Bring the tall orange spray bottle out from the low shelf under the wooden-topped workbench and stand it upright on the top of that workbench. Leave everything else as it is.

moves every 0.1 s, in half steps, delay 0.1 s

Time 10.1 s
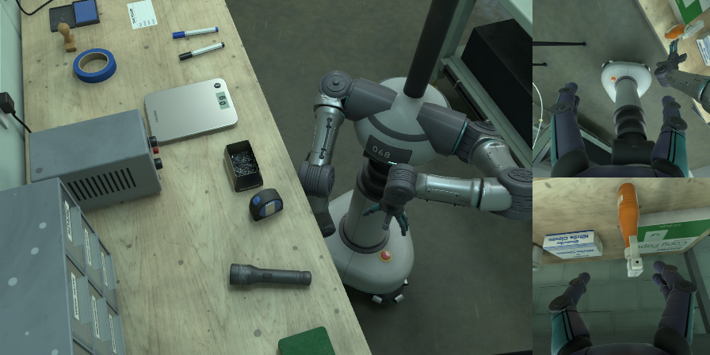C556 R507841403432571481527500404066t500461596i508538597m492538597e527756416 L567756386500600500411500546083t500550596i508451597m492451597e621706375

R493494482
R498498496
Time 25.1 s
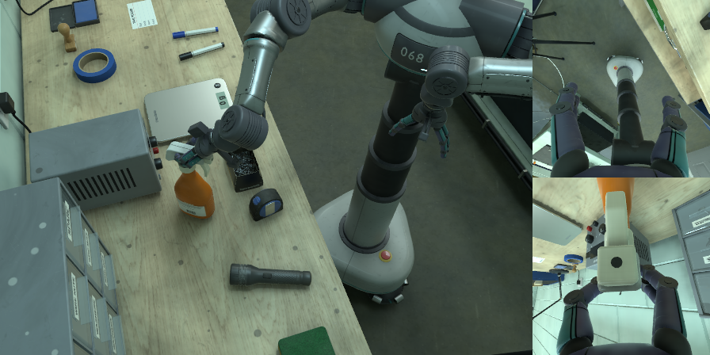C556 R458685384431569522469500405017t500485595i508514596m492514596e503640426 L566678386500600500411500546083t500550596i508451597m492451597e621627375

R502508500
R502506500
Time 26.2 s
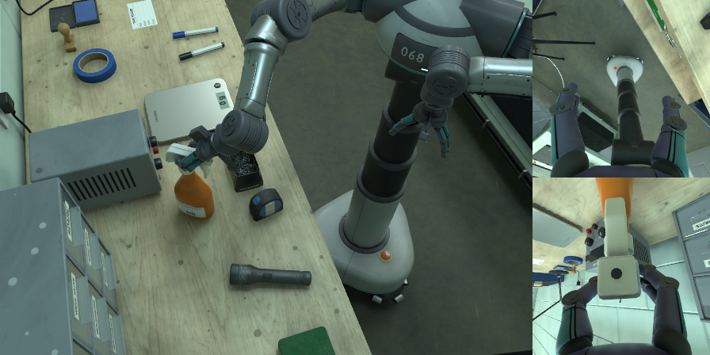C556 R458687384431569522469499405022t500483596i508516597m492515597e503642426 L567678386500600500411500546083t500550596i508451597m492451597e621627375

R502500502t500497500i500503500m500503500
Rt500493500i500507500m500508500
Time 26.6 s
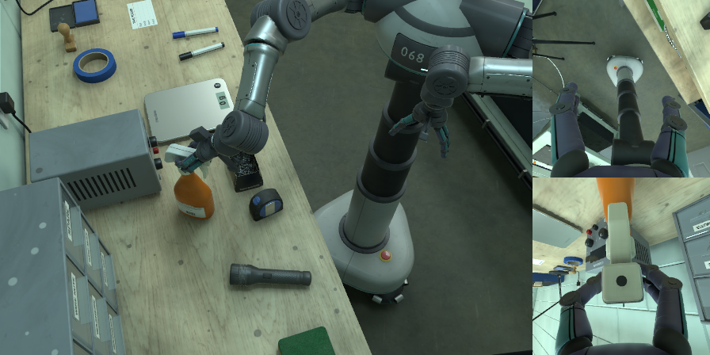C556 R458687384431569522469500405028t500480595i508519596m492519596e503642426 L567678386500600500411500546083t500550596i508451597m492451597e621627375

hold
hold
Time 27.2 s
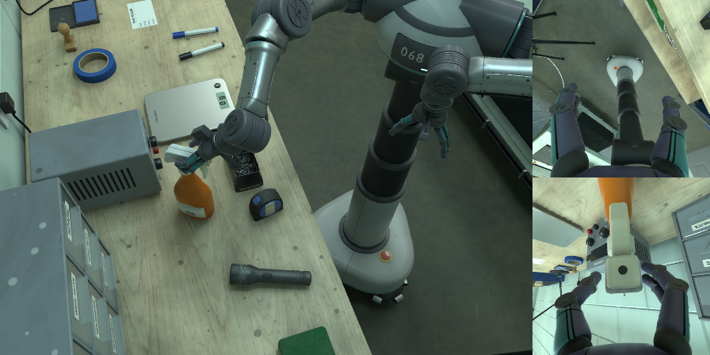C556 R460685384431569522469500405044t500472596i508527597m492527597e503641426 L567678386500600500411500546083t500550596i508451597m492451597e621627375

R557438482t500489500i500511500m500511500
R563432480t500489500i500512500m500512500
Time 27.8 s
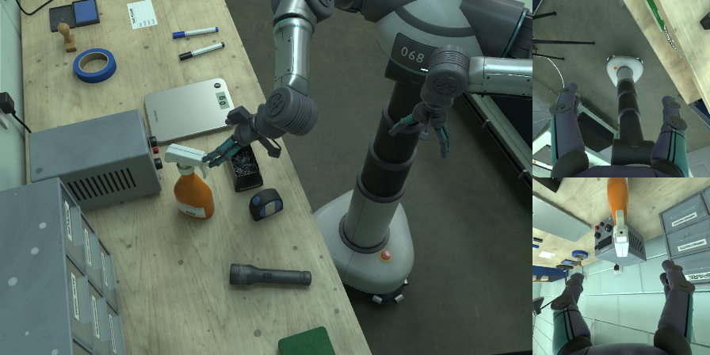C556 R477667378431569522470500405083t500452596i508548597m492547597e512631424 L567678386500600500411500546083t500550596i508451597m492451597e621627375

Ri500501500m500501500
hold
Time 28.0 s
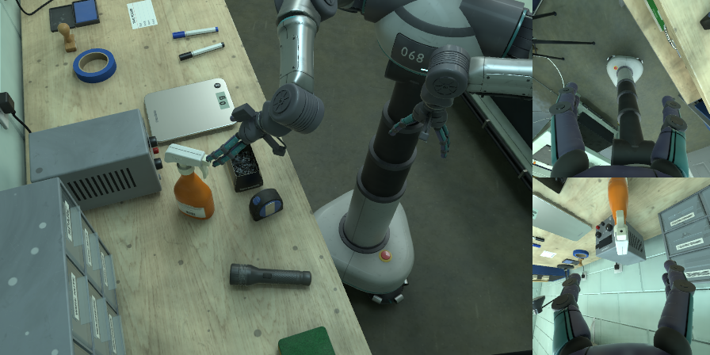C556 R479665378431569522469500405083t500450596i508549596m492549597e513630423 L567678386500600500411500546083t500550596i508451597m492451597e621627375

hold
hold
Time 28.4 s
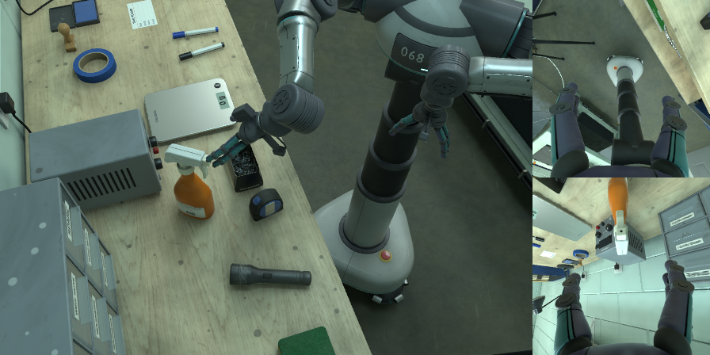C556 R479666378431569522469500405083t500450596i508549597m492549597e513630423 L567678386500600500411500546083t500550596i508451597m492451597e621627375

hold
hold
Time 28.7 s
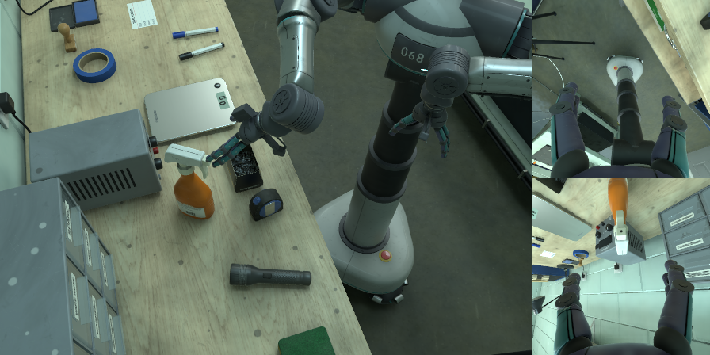C556 R479666378431569522469500405083t500450596i508549597m492549597e513630423 L567678386500600500411500546083t500550596i508451597m492451597e621627375

done
